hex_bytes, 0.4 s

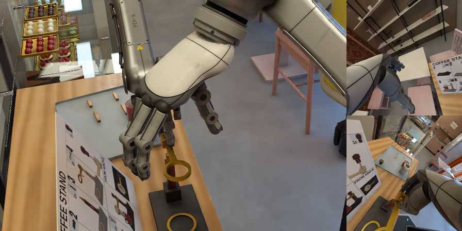R -60 690 888, 2 100 -8, -23 8 97, 22, tips 15 29 134, 26 67 135, 7 67 135, -11 47 60. L -25 394 496, 0 100 0, 83 0 56, 104, tips 9 10 133, 25 -112 135, 7 -113 135, -11 -113 131. Base. Camera 899, -4 58 81, 100 7 0

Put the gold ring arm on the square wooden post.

7F68058267F87EC802EF58008008008008008008008008008008008008098077FC800800800000800800800800800800800800800800800800800800800
